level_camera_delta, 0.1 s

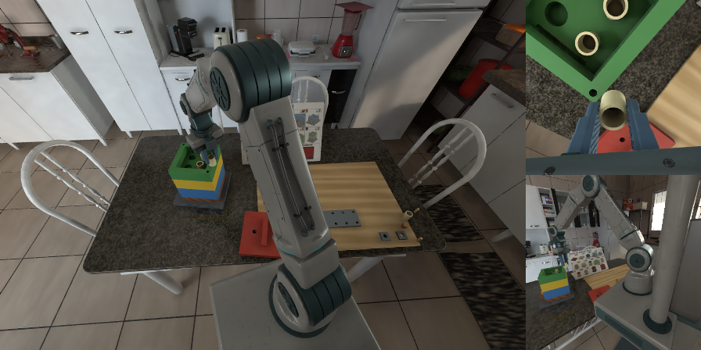R -190 559 540, 1 100 0, 76 0 65, 26. Base. Camera 838, 0 77 64, 100 0 0

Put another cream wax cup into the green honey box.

R445495517500500500474 B500500500
